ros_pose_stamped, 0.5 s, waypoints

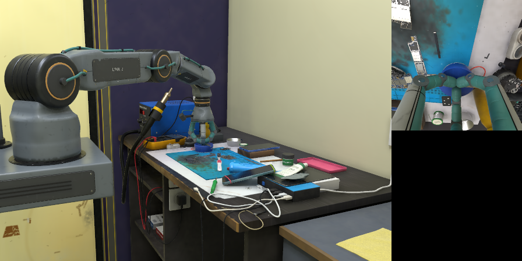R 646 401 32, 2 2 -100, 38 93 2, 4, tips 0 -9 132, 6 3 132, -13 7 132. Camera 5 -913 360, 41 89 -19, 91 -42 0
pose: {position: {x: 0.6455, y: 0.4015, z: 0.0318}, orientation: {x: 0.192, y: 0.981, z: 0.010, w: 0.006}}
gripper: {position: 0.0040}
thumb: {thumb_x: 0.0000, thumb_y: -0.0086, thumb_z: 0.1323}
index: {index_x: 0.0061, index_y: 0.0034, index_z: 0.1324}
middle: {middle_x: -0.0128, middle_y: 0.0067, middle_z: 0.1323}

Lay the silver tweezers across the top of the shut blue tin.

pose: {position: {x: 0.6455, y: 0.4017, z: 0.0315}, orientation: {x: 0.192, y: 0.981, z: 0.010, w: 0.006}}
gripper: {position: 0.0298}
thumb: {thumb_x: 0.0000, thumb_y: -0.0233, thumb_z: 0.1327}
index: {index_x: 0.0193, index_y: 0.0107, index_z: 0.1330}
middle: {middle_x: -0.0192, middle_y: 0.0116, middle_z: 0.1330}
